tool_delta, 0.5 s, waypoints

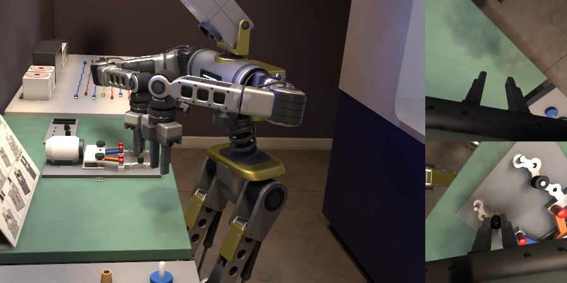R -187 604 1624, 0 100 0, -41 0 -91, 17. L -95 515 1261, 0 100 0, 62 0 -79, 35. Base. Camera 1547, 2 33 94, 100 -7 0

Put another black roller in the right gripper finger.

R500500501500500500510 L500500500 B500500500
